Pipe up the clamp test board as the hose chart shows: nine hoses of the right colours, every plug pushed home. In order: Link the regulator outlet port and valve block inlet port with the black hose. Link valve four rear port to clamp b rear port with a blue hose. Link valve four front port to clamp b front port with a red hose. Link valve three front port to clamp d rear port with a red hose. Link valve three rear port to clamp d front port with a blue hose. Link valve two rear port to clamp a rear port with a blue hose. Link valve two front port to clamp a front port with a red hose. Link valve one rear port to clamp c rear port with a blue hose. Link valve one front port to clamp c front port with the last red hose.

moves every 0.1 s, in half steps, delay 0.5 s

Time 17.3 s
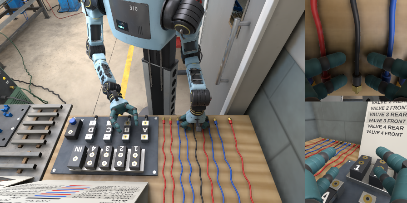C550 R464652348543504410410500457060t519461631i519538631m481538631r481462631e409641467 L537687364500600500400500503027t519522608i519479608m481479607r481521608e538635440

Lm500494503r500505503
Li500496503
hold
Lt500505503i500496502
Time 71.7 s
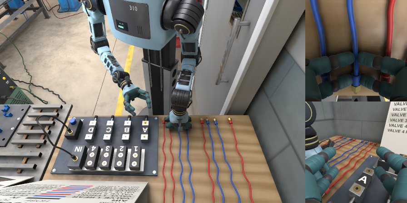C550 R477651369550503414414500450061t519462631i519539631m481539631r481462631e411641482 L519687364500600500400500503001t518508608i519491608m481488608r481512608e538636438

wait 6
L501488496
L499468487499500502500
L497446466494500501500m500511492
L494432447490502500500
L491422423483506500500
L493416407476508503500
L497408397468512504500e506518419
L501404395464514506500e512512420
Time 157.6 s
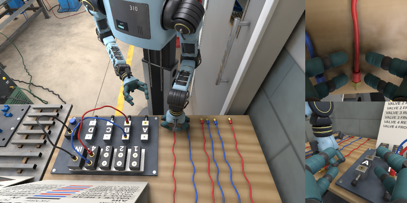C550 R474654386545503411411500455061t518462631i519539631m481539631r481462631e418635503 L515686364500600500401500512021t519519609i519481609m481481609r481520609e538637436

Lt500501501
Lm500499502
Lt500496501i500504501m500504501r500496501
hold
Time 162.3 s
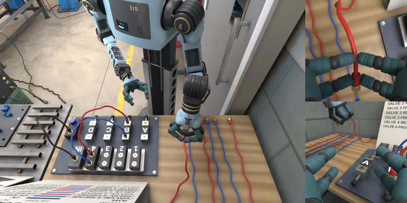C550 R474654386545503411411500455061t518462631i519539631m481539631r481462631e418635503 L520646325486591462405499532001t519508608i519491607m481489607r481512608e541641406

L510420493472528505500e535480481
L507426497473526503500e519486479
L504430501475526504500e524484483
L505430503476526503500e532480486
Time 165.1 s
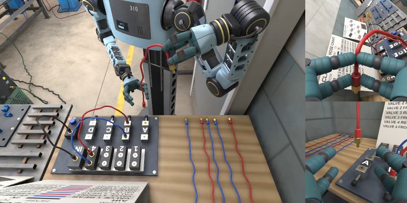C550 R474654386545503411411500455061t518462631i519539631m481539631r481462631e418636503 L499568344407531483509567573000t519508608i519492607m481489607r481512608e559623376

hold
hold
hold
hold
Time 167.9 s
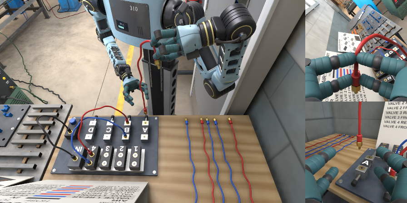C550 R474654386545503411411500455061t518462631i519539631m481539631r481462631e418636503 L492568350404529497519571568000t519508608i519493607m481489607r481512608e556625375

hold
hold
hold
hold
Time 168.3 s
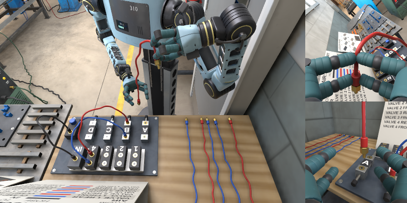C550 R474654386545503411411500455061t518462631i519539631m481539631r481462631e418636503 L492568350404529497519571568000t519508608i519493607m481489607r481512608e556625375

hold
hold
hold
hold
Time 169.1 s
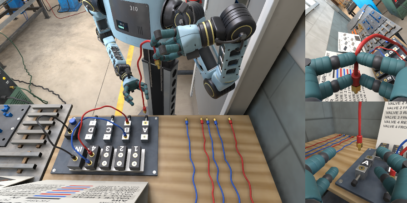C550 R474654386545503411411500455061t518462631i519539631m481539631r481462631e418636503 L492568350404529497519571568000t519508608i519493607m481489607r481512608e556625375

hold
hold
hold
hold
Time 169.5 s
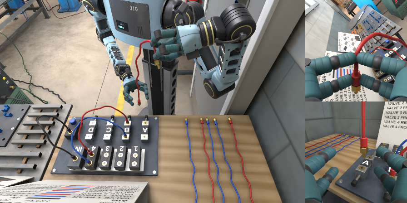C550 R474654386545503411411500455061t518462631i519539631m481539631r481462631e418636503 L492568350404529497519571568000t519508608i519493607m481489607r481512608e556625375

hold
hold
hold
hold
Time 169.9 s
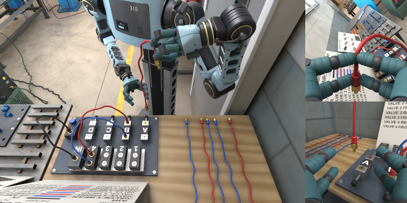C550 R474654386545503411411500455061t518462631i519539631m481539631r481462631e418636503 L492568350404529497519571568000t519508608i519493607m481489607r481512608e556625375

hold
hold
hold
hold
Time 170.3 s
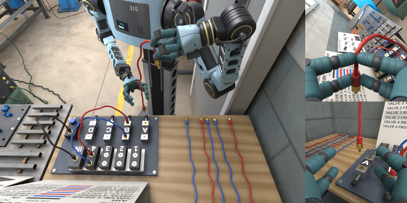C550 R474654386545503411411500455061t518462631i519539631m481539631r481462631e418636503 L492568350404529497519571568000t519508608i519493607m481489607r481512608e556625375

hold
hold
hold
hold
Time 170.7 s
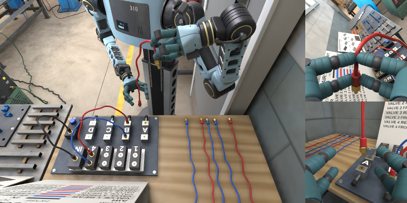C550 R474654386545503411411500455061t518462631i519539631m481539631r481462631e418636503 L492568350404529497519571568000t519508608i519493607m481489607r481512608e556625375

hold
hold
hold
hold
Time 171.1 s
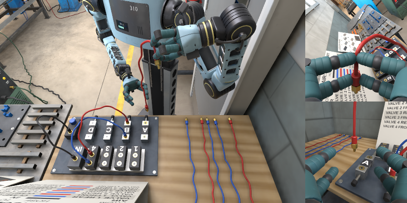C550 R474654386545503411411500455061t518462631i519539631m481539631r481462631e418636503 L492568350404529497519571568000t519508608i519493607m481489607r481512608e556625375

hold
hold
hold
hold
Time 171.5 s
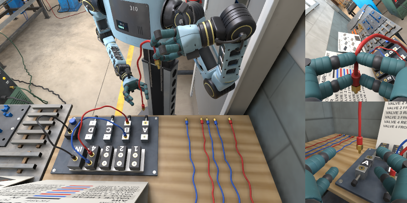C550 R474654386545503411411500455061t518462631i519539631m481539631r481462631e418636503 L492568350404529497519571568000t519508608i519493607m481489607r481512608e556625375

hold
hold
hold
hold
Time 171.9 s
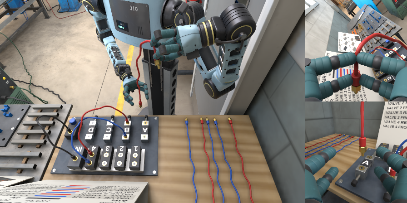C550 R474654386545503411411500455061t518462631i519539631m481539631r481462631e418636503 L492568350404529497519571568000t519508608i519493607m481489607r481512608e556625375

hold
hold
hold
hold
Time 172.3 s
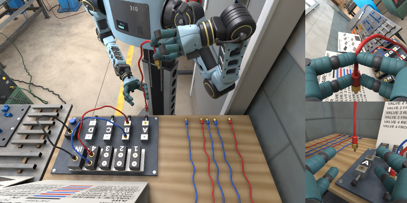C550 R474654386545503411411500455061t518462631i519539631m481539631r481462631e418636503 L492568350404529497519571568000t519508608i519493607m481489607r481512608e556625375

hold
hold
hold
hold
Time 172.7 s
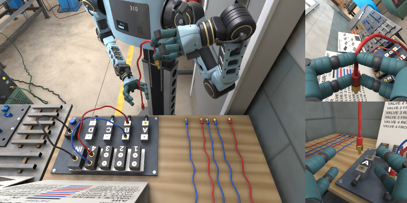C550 R474654386545503411411500455061t518462631i519539631m481539631r481462631e418636503 L492568350404529497519571568000t519508608i519493607m481489607r481512608e556625375

hold
hold
hold
hold
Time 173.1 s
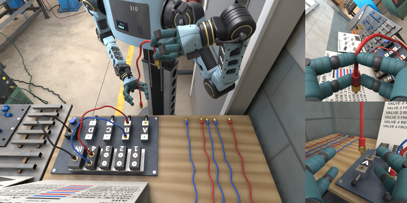C550 R474654386545503411411500455061t518462631i519539631m481539631r481462631e418636503 L492568350404529497519571568000t519508608i519493607m481489607r481512608e556625375

hold
hold
hold
hold
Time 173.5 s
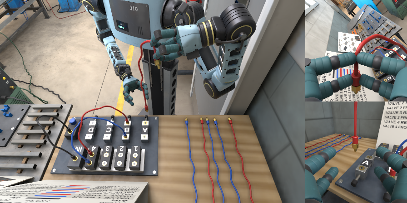C550 R474654386545503411411500455061t518462631i519539631m481539631r481462631e418636503 L492568350404529497519571568000t519508608i519493607m481489607r481512608e556625375

hold
hold
hold
hold
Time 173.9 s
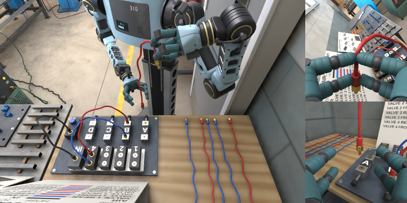C550 R474654386545503411411500455061t518462631i519539631m481539631r481462631e418636503 L492568350404529497519571568000t519508608i519493607m481489607r481512608e556625375

hold
hold
hold
hold
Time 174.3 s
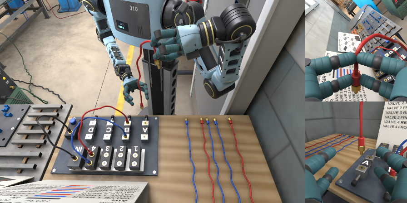C550 R474654386545503411411500455061t518462631i519539631m481539631r481462631e418636503 L492568350404529497519571568000t519508608i519493607m481489607r481512608e556625375

hold
hold
hold
hold
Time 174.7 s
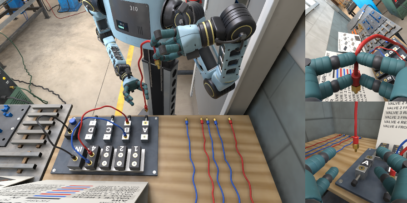C550 R474654386545503411411500455061t518462631i519539631m481539631r481462631e418636503 L492568350404529497519571568000t519508608i519493607m481489607r481512608e556625375

hold
hold
hold
hold
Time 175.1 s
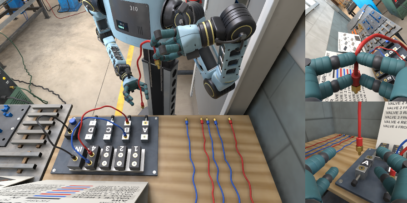C550 R474654386545503411411500455061t518462631i519539631m481539631r481462631e418636503 L492568350404529497519571568000t519508608i519493607m481489607r481512608e556625375

hold
hold
hold
hold
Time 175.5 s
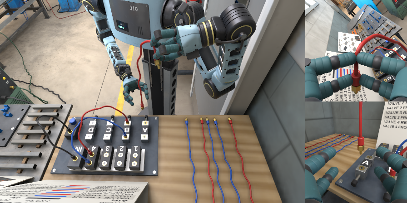C550 R474654386545503411411500455061t518462631i519539631m481539631r481462631e418636503 L492568350404529497519571568000t519508608i519493607m481489607r481512608e556625375

hold
hold
hold
hold
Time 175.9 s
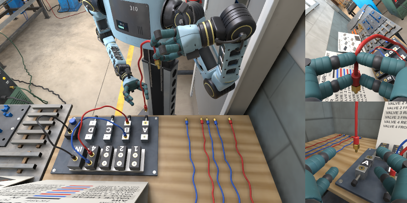C550 R474654386545503411411500455061t518462631i519539631m481539631r481462631e418636503 L492568350404529497519571568000t519508608i519493607m481489607r481512608e556625375

hold
hold
hold
hold
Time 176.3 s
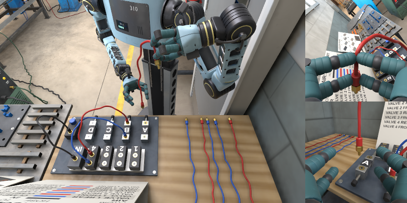C550 R474654386545503411411500455061t518462631i519539631m481539631r481462631e418636503 L492568350404529497519571568000t519508608i519493607m481489607r481512608e556625375

hold
hold
hold
hold
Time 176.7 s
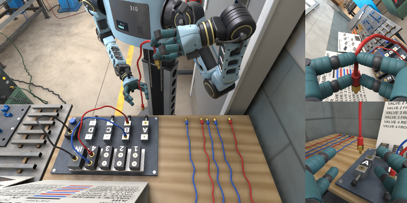C550 R474654386545503411411500455061t518462631i519539631m481539631r481462631e418636503 L492568350404529497519571568000t519508608i519493607m481489607r481512608e556625375

hold
hold
hold
hold
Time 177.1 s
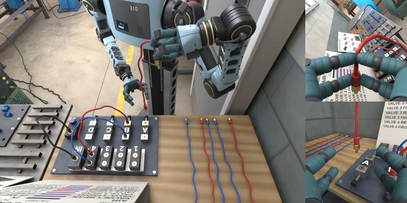C550 R474654386545503411411500455061t518462631i519539631m481539631r481462631e418636503 L492568350404529497519571568000t519508608i519493607m481489607r481512608e556625375

hold
hold
hold
hold
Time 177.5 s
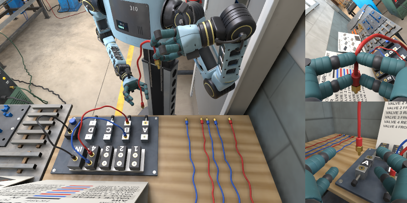C550 R474654386545503411411500455061t518462631i519539631m481539631r481462631e418636503 L492568350404529497519571568000t519508608i519493607m481489607r481512608e556625375

hold
hold
hold
hold
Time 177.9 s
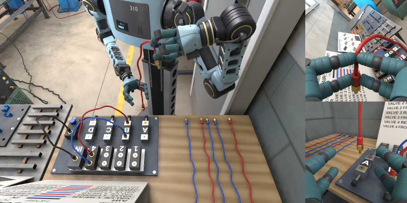C550 R474654386545503411411500455061t518462631i519539631m481539631r481462631e418636503 L492568350404529497519571568000t519508608i519493607m481489607r481512608e556625375

hold
hold
hold
R503482490t500504500i500496500m500497500r500504500
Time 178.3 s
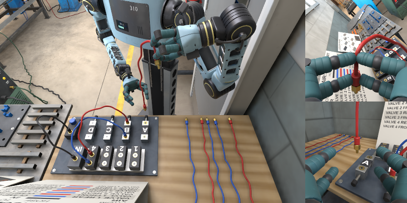C550 R474654386545503411411500455061t518462631i519539631m481539631r481462631e418636503 L492568350404529497519571568000t519508608i519493607m481489607r481512608e556625375

R506464475t500505500i500495500m500495500r500505500
R515454454t500505500i500495500r500505500
R520456443t500504500i500495500m500495500r500505500
R524468441t500503500i500495500m500495500r500505500
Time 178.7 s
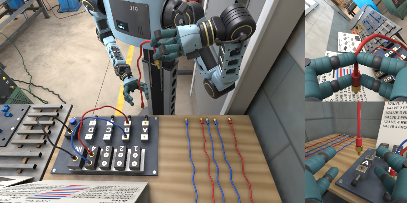C550 R474654386545503411411500455061t518462631i519539631m481539631r481462631e418636503 L492568350404529497519571568000t519508608i519493607m481489607r481512608e556625375

R521482449t500512498i500482496m500481496r500518496 L500498503
R515492469t500505499i500492499m500492499r500507499
R508496486500500500500t500498500i500503500m500502500r500497500
hold
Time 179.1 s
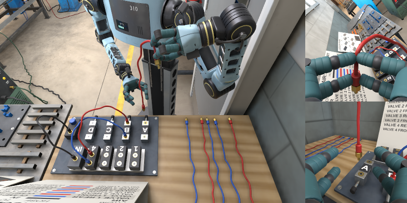C550 R475649382545503411411500455052t518466631i519535631m481535631r481465631e416637499 L492568350404529497519571568000t519508608i519493607m481489607r481512608e556625375

Ri500507501m500507501r500493501
hold
hold
hold
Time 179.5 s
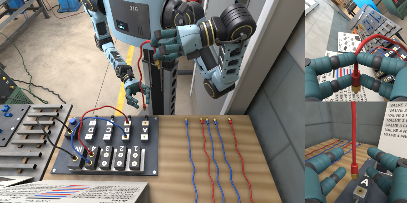C550 R479645372545503411411500455032t518475630i519523629m481523630r481477629e417641489 L492568350404529497519571568000t519508608i519493607m481489607r481512608e556624375

hold
R497498505
hold
hold
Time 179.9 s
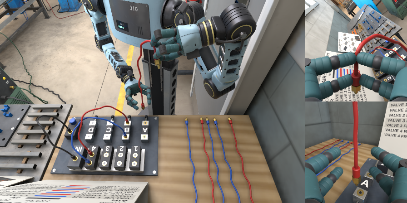C550 R479645372545503411411500455045t518469631i519530631m481530631r481469631e417641488 L492568350404529497519571568000t519508608i519493607m481489607r481512608e556624375

hold
hold
hold
hold
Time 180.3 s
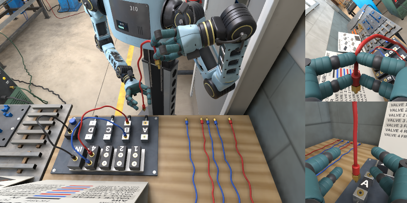C550 R479645372545503411411500455045t518469631i519531631m481531631r481469631e417641488 L492568350404529497519571568000t519508608i519493607m481489607r481512608e556624375

hold
hold
hold
hold
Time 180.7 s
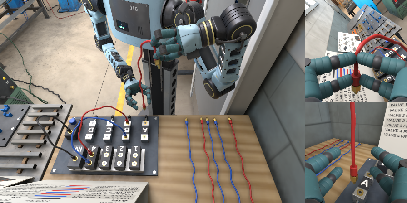C550 R479645372545503411411500455045t518469631i519531631m481531631r481469631e417641488 L492568350404529497519571568000t519508608i519493607m481489607r481512608e556624375

hold
hold
hold
hold
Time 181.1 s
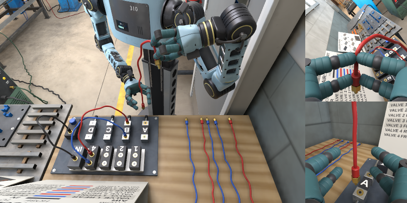C550 R479645372545503411411500455045t518469631i519531631m481531631r481469631e417641488 L492568350404529497519571568000t519508608i519493607m481489607r481512608e556624375

hold
hold
hold
hold
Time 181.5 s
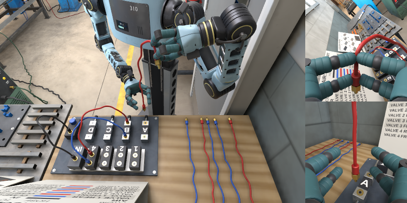C550 R479645372545503411411500455045t518469631i519531631m481531631r481469631e417641488 L492568350404529497519571568000t519508608i519493607m481489607r481512608e556624375

hold
hold
hold
hold
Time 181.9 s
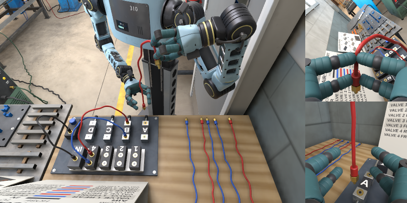C550 R479645372545503411411500455045t518469631i519531631m481531631r481469631e417641488 L492568350404529497519571568000t519508608i519493607m481489607r481512608e556624375

hold
hold
hold
hold
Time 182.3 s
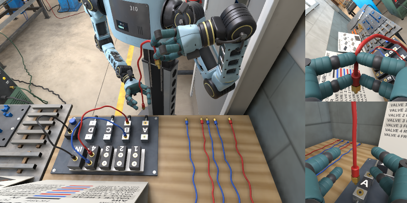C550 R479645372545503411411500455045t518469631i519531631m481531631r481469631e417641488 L492568350404529497519571568000t519508608i519493607m481489607r481512608e556624375

hold
hold
hold
hold
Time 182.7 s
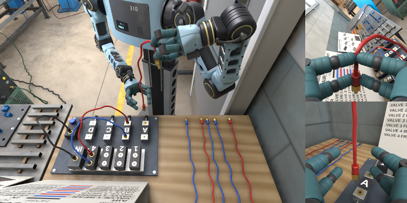C550 R479645372545503411411500455045t518469631i519531631m481531631r481469631e417641488 L492568350404529497519571568000t519508608i519493607m481489607r481512608e556624375

hold
R501500506t500504500i500495500m500495500r500505500
R503500507
Rt500504500m500495500
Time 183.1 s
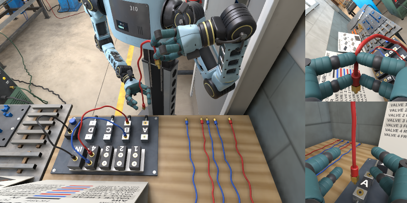C550 R479645372545503411411500455045t518469631i519531631m481531631r481469631e417641488 L492568350404529497519571568000t519508608i519493607m481489607r481512608e556624375

Rt500504500i500495500m500495500r500505500
Rt500504500i500495500m500495500
Rt500504500i500495500m500495500r500504500
Rt500504500i500495500m500495500r500504500
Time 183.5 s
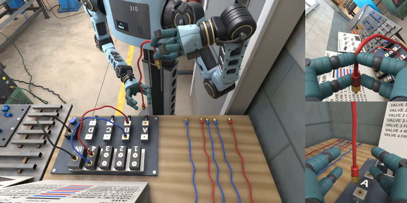C550 R479645372545503411411500455044t518470631i519530631m481530631r481469631e417641488 L492568350404529497519571568000t519508608i519493607m481489607r481512608e556624375

Rt500504500i500496500m500495500r500504500
Rt500504500i500496500m500495500r500504500
Rt500504500i500496500m500495500r500504500
Rt500504500i500496500m500495500r500504500
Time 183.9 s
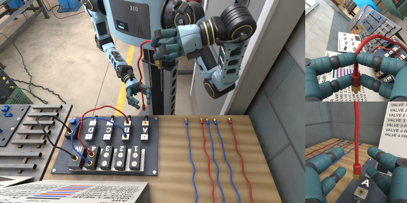C550 R479645372545503411411500455034t518475631i519525631m481525631r481475631e417641489 L492568350404529497519571568000t519508608i519493607m481489607r481512608e556624375

Rt500504500i500496500m500495500r500504500
Rt500504500i500496500m500495500r500504500
Rt500504500i500496500m500495500r500504500
Rt500504500i500496500m500495500r500504500
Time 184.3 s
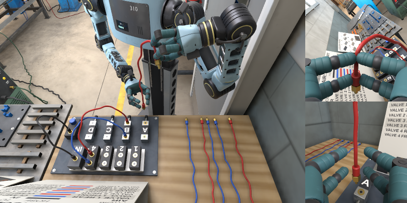C550 R479645372545503411411500455023t518480631i519519631m481518631r481480631e417641489 L492568350404529497519571568000t519508608i519493607m481489607r481512608e556624375

Rt500504500i500496500m500499500r500499500
Rt500504500i500496500m500500499r500499500
Rt500504500i500501500m500500499
Rt500504500
